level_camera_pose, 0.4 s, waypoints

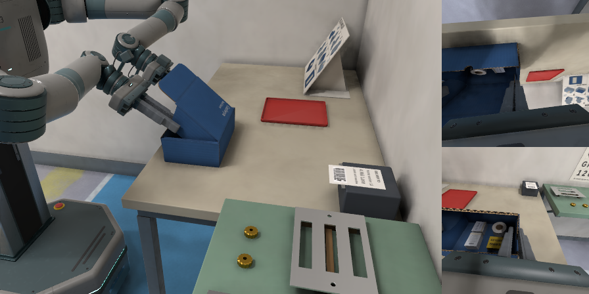R -122 421 854, 82 54 -18, -25 5 -97, 14. L -80 420 1058, 82 54 -17, 16 5 99, 2. Base. Camera 1313, 0 50 87, 100 1 0
R469605464582554482475505403014 L480605514582554483516505599002 B500500500

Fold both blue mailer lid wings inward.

R460599464581555481474505404014 L480605515582555484516505599003
